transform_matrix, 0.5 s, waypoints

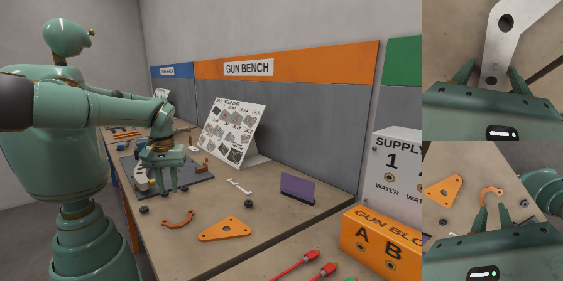R 272 -449 969, 0 0 -100, -87 50 0, 26. L 553 458 869, 0 0 -100, -48 88 0, 76. Base. Camera 117 -1027 1287, 44 85 -30, 88 -48 -6
right matrix: -0.501 -0.865 0.002 0.272 -0.865 0.501 -0.001 -0.449 0.000 -0.002 -1.000 0.969; gripper: 0.026
left matrix: -0.878 -0.479 0.000 0.553 -0.479 0.878 -0.003 0.458 0.001 -0.002 -1.000 0.869; gripper: 0.076
base: 0.000 0.000 0.000

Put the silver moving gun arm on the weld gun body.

right matrix: -0.501 -0.865 0.001 0.272 -0.865 0.501 -0.001 -0.449 0.000 -0.002 -1.000 0.969
left matrix: -0.877 -0.480 -0.002 0.553 -0.480 0.877 -0.001 0.458 0.002 0.000 -1.000 0.869; gripper: 0.008
